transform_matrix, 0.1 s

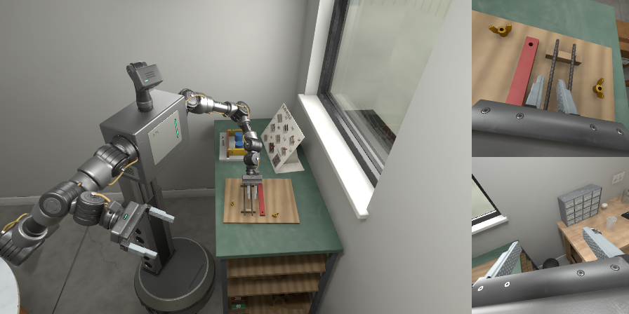R 461 -473 557, 93 21 -31, 21 -98 -1, 110. L 466 225 51, 28 -62 -73, -91 -42 0, 24. Base. Camera 853 -840 1229, -33 71 -62, 91 42 0
right matrix: 0.309 0.214 0.927 0.461 0.055 -0.977 0.207 -0.473 0.949 -0.013 -0.314 0.557; gripper: 0.110
left matrix: 0.307 -0.909 0.281 0.466 -0.663 -0.416 -0.622 0.225 0.682 0.005 -0.731 0.051; gripper: 0.024
base: 0.000 0.000 0.000

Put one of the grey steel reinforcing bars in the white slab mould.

right matrix: 0.309 0.214 0.927 0.460 0.055 -0.977 0.207 -0.473 0.949 -0.013 -0.314 0.557
left matrix: 0.307 -0.909 0.283 0.467 -0.664 -0.418 -0.620 0.220 0.682 0.003 -0.731 0.036
